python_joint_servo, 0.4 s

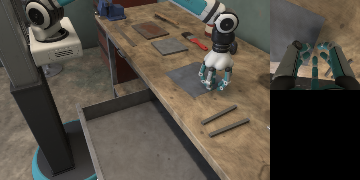R joints 40 57 59 -4 61 83, 601 -467 184, 1 -9 -100, -52 -85 7, 35, tips 0 -26 147, 24 -8 146, 15 20 146, -15 20 146, -24 -8 146. Torso joints 695. Camera 67 -951 702, 29 72 -63, 92 -39 -3
arm.servo_j([0.691, 0.988, 1.032, -0.072, 1.060, 1.454])
arm.gripper.move(0.035)
arm.move_thumb(0.000, -0.026, 0.147)
arm.move_index(0.024, -0.008, 0.146)
arm.move_middle(0.015, 0.020, 0.146)
arm.move_ring(-0.015, 0.020, 0.146)
arm.move_little(-0.024, -0.008, 0.146)
torso.move(0.695)

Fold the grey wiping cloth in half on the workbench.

arm.servo_j([0.700, 1.006, 0.997, -0.071, 1.076, 1.443])
arm.gripper.move(0.041)
arm.move_thumb(0.000, -0.028, 0.147)
arm.move_index(0.026, -0.009, 0.146)
arm.move_middle(0.016, 0.022, 0.146)
arm.move_ring(-0.016, 0.022, 0.146)
arm.move_little(-0.026, -0.008, 0.147)
